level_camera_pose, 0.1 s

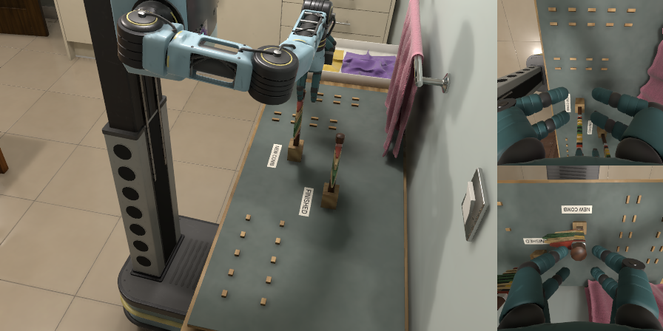R 172 731 1138, 0 100 0, 22 0 98, 33, tips 18 -24 132, 19 24 131, -19 24 131, -19 -24 131. L 194 729 1315, 0 100 0, 98 0 -22, 26, tips 19 21 109, 19 -21 109, -19 -21 109, -19 21 109. Base. Camera 976, 1 66 75, 100 -2 0
R543683535500600500522500598033t500500500i500500500m500500500r500500500 L549682579500600500598500478026t500500500i500500500m500500500r500500500 B500500500

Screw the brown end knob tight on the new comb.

R543683537500600500463500593032 L549682579500600500598500478027
